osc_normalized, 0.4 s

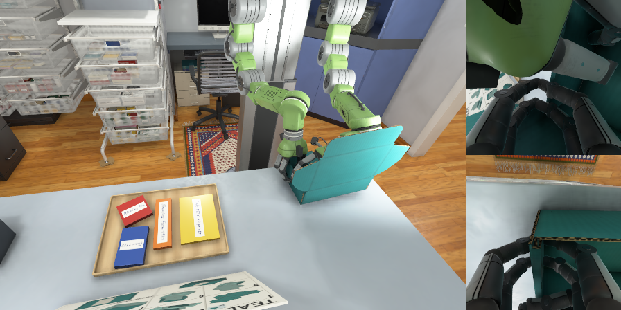R 524 -97 913, 26 8 -96, -9 99 6, 3, tips 18 -13 143, 18 6 140, -18 4 140, -18 -15 143. L 594 -106 965, 19 -75 -63, -13 62 -78, 0, tips 19 -2 142, 18 -10 147, -18 -13 149, -18 -5 142. Base. Camera 1050 -426 1500, -74 16 -65, 17 98 5

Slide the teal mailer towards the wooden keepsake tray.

[0.000, 0.000, 0.000, 0.000, 0.000, 0.000, 1.00, -0.003, -0.040, 0.024, 0.000, 0.061, 0.042, 0.000, 0.060, 0.042, 0.000, -0.049, 0.036, 0.003, 0.002, 0.073, 0.000, 0.000, 0.000, 1.00, -0.001, 0.035, 0.037, 0.000, -0.040, 0.057, 0.000, -0.041, 0.055, 0.000, 0.042, 0.053, 0.000, 0.000, 0.000]
